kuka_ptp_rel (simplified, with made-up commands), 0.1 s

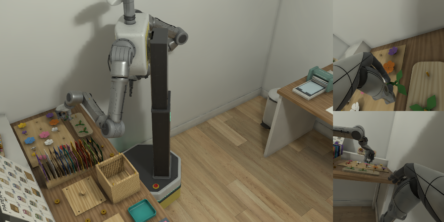R joints -55 37 -25 134 106 -5 -76, 162 -140 58, 32 54 -78, 87 16 47, 104, tips 9 -10 133, 25 112 135, 6 113 135, -11 113 131. L joints 4 33 -43 121 2 -70 40, 479 178 61, 1 2 -100, -97 25 0, 0, tips 18 -40 122, 19 -63 124, 7 -48 72, -11 -45 64. Torso joints 868. Base. Camera -226 1709 1349, 3 -79 -62, -100 -4 0

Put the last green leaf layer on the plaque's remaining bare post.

R: PTP_REL {A1 0.02, A2 0.03, A3 -0.05, A4 0.01, A5 -0.01, A6 0.06, A7 0.01}
L: PTP_REL {A1 0.87, A2 0.58, A3 -1.29, A4 0.16, A5 2.30, A6 2.01, A7 -2.40}
